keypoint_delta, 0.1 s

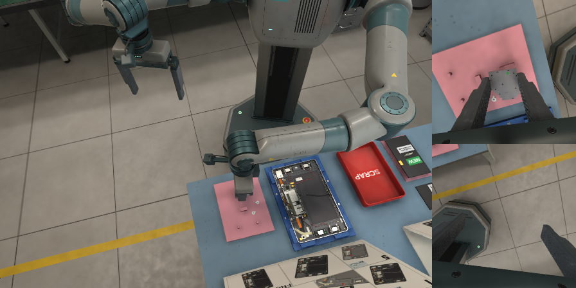R -207 603 529, 0 100 0, -98 0 20, 128. L 22 826 314, -1 100 0, -5 0 100, 45. Base. Camera 882, -6 86 50, 100 7 0

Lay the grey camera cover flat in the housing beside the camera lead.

R501500500500500499500499499 L553487465469500487525501513 B500500500
